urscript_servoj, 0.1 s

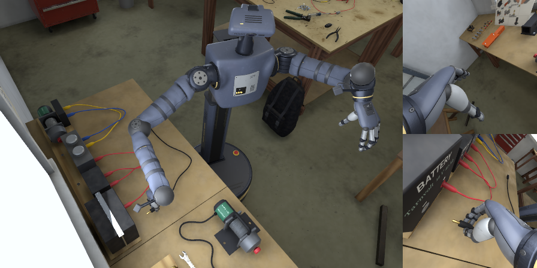R joints 47 66 -52 77 -109 111 -3, 430 -542 60, 18 -1 -98, -97 -16 -17, 11, tips 15 32 124, 25 56 126, 6 58 125, -10 43 56, -22 42 51. L joints 99 32 -55 88 65 -107 45, 586 170 461, 0 0 -100, -100 0 0, 96, tips 15 12 123, 21 -106 124, 4 -106 125, -13 -107 122, -28 -104 102. Torso joints 756. Base. Camera 962 -593 1248, -56 26 -79, 36 93 5
servoj([0.8228, 1.1578, -0.9069, 1.3445, -1.8952, 1.9412, -0.0505]) # right
rq_move(227) # right
set_thumb([0.015, 0.032, 0.124]) # right
set_index([0.025, 0.056, 0.126]) # right
set_middle([0.006, 0.058, 0.125]) # right
set_ring([-0.010, 0.043, 0.056]) # right
set_little([-0.022, 0.042, 0.051]) # right
servoj([1.7329, 0.5533, -0.9575, 1.5368, 1.1320, -1.8718, 0.7891]) # left
rq_move(0) # left
set_thumb([0.015, 0.012, 0.123]) # left
set_index([0.021, -0.106, 0.124]) # left
set_middle([0.004, -0.106, 0.125]) # left
set_ring([-0.013, -0.107, 0.122]) # left
set_little([-0.028, -0.104, 0.102]) # left
set_torso([0.756])
set_base([0.000, 0.000, 0.0000])

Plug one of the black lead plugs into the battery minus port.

servoj([0.8284, 1.1556, -0.9076, 1.3302, -1.9003, 1.9416, -0.0625]) # right
rq_move(255) # right
set_thumb([0.020, 0.050, 0.119]) # right
set_index([0.022, 0.044, 0.122]) # right
set_middle([0.005, 0.052, 0.122]) # right
set_ring([-0.011, 0.042, 0.056]) # right
set_little([-0.021, 0.042, 0.051]) # right
servoj([1.7331, 0.5524, -0.9578, 1.5360, 1.1317, -1.8717, 0.7890]) # left
set_base([0.000, 0.000, 0.0002])
